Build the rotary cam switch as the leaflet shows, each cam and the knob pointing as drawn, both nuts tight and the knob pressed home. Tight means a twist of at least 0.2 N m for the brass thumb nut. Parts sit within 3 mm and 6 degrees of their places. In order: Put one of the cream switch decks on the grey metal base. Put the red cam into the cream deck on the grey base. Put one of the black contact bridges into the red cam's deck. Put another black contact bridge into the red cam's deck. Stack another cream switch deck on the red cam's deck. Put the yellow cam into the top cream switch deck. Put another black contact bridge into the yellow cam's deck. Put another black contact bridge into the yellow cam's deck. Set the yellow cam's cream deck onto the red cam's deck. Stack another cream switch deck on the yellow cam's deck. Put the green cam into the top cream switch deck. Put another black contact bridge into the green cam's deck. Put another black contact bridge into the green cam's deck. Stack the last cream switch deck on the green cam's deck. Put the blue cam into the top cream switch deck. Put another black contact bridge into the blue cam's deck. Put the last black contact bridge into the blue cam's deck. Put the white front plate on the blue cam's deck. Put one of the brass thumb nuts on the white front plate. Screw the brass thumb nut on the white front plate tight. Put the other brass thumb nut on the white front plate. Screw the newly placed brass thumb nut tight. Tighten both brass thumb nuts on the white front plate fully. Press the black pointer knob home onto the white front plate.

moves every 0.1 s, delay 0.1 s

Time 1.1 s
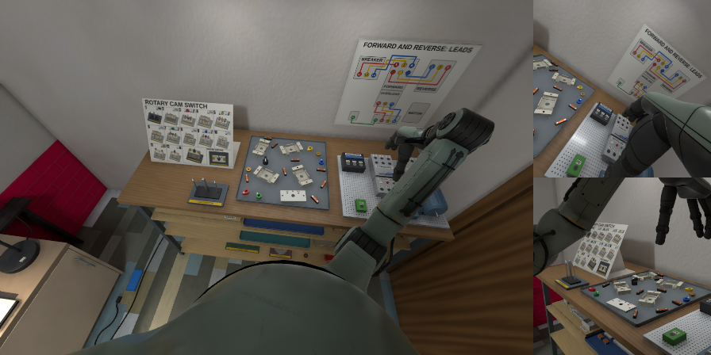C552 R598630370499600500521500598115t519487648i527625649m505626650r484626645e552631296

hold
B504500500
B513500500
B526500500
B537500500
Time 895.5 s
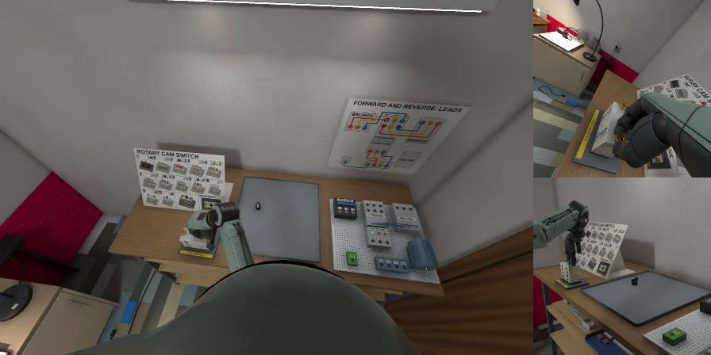C552 R432709340499600498410500543013t519541648i531571649m508573649r487551568e494664252

R500500499500518500500
R500500499500518500500
R500500499500517499500
R500500499500517499500
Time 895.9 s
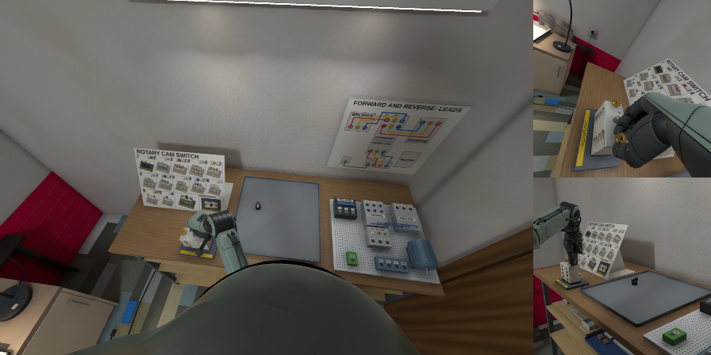C552 R432709340499600498423500563013t519541648i531571649m508573650r487551568e496664248

R500500499501518500500
R500500499501518500500
R500500499500518500500
R500500499500518500500
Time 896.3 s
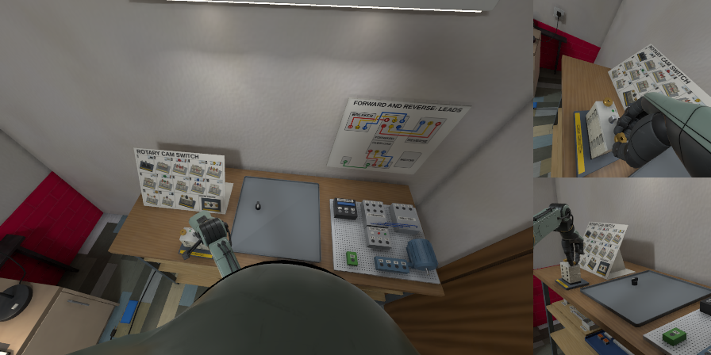C552 R432709340499600499443500582013t519541648i531571649m508573649r487551568e497664244

R500500499500518499500
R500500499500517499500
R500500499500517499500
R500499499500518500500
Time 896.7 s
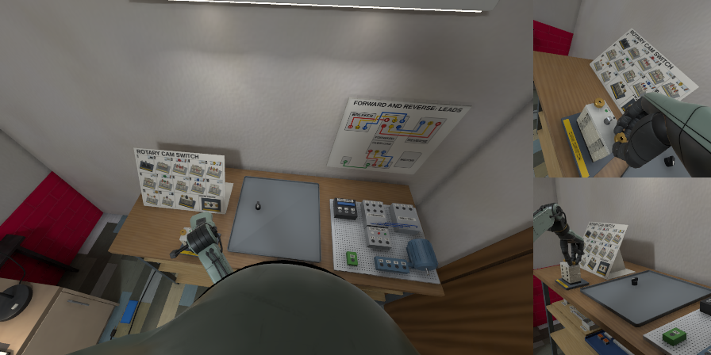C552 R432709340498600500467500594013t519541648i531572650m508573649r487551568e498664244

R500499499500518500500
R500499499500517499500
R500499499499517499500
R500500499499517500500
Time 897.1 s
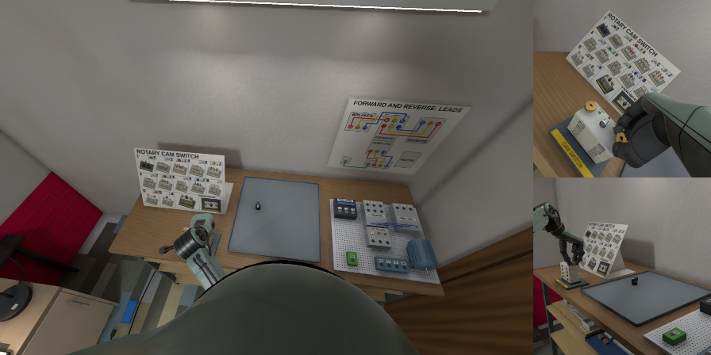C552 R432709340498600500497500600013t520541648i531572650m508573650r487551568e495664246

R500500499500517500500
R500499499500516499500
R500499500499516499500
R499499500499516500500
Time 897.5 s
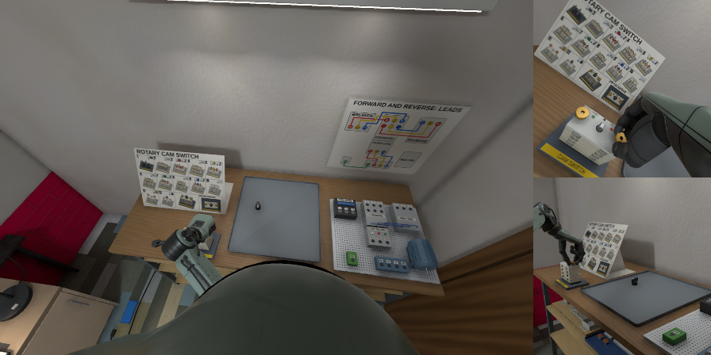C552 R432709340498600500519500598013t520541648i531572650m508573649r487551568e493664249

R499499500500516500500
R500499499500516499500
R500499500500516499500
R500500500499515500500
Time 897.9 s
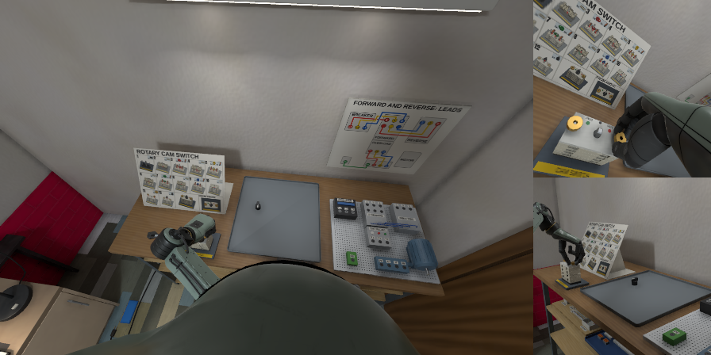C552 R432709340499600501543500590013t520541648i531572650m508573649r487551568e487663253

R500499500499514500500
R500499500500514500500
R500500500500514500500i498492497m500493497
R500500500499514500500
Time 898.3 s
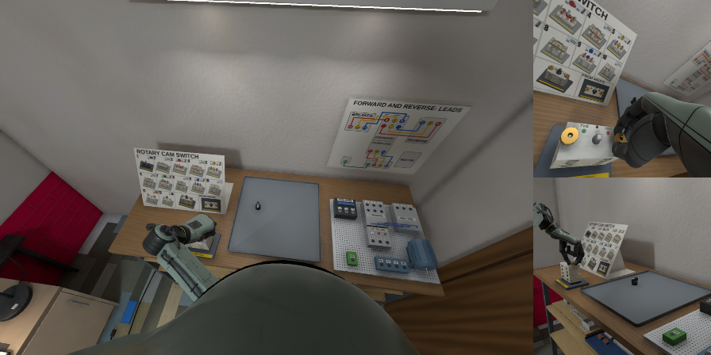C552 R432709340498600501564500577012t520541648i531572650m508573649r487551568e481662258

R500499500499514500500
R500499500500514499500
R500499499500513499500
R500499499500512500500
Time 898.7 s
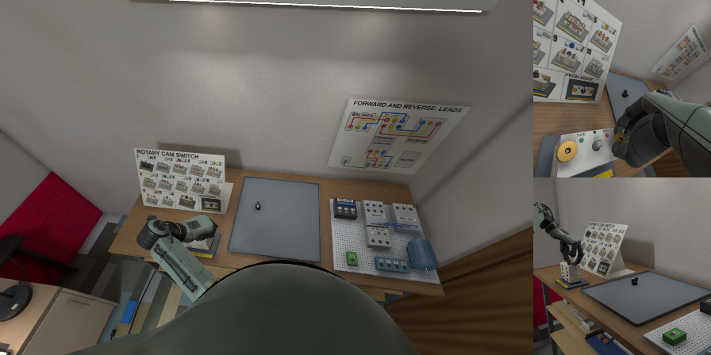C552 R432709340499600501577500563013t520541648i531572649m508572649r487551568e477661261

R500499500500512500500
R500499500499511500500
R500499500499508500500
R500499499500504500500
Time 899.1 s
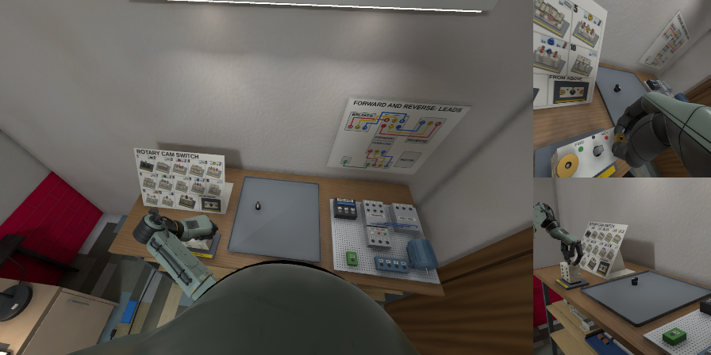C552 R432709340499600501587500549013t520541648i531572649m508572649r487551568e473659265

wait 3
Rt501512497
Rt500508498i499494498m500495498
Rt500502499i500498499m500498499
Rt500500499i500501500m500501500
Rt500499500
Ri499501500m500501500
R500500500t500499500m500501500
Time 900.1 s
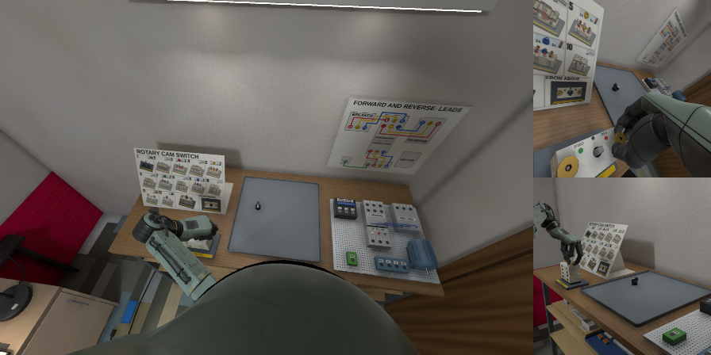C552 R432709340499600501588500547016t520539648i531574650m508574650r487551568e472659266

Rt500497500i500503500m500503500
Rt500494500i500506500m500506500r500499504
Ri500507500m500507500r500499506
Rt500496501i500504500m500504500r500499506
Ri500501500r500499507
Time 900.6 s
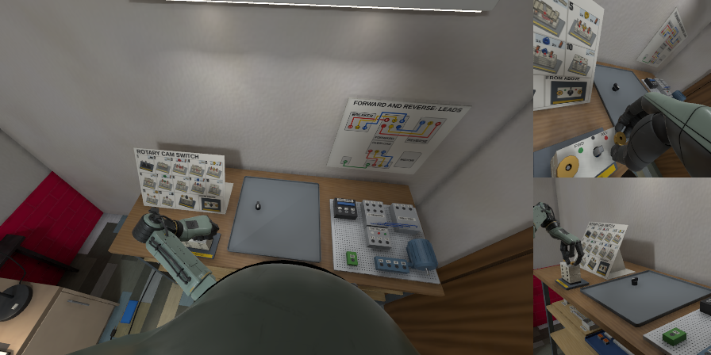C552 R432709340499600501588500547028t520534648i531581650m508581650r487550572e472659266

Rr500499506
Rt500499500m501499500r500499505
hold
hold
